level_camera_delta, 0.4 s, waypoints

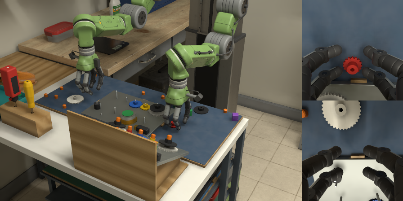R -243 716 1330, 1 100 -1, 51 0 86, 30, tips 18 -23 146, 18 23 147, -18 23 146, -18 -23 147. L 88 759 1151, 0 100 0, -53 0 -85, 29, tips 18 22 146, 18 -23 146, -18 -23 146, -18 23 146. Base. Camera 793, 0 50 86, 100 1 0

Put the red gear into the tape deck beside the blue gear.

R443529513500502501501t500500500i500500500m500500500r500500500 L500504500500500501501t500500500i500500500m500500500 B500500500
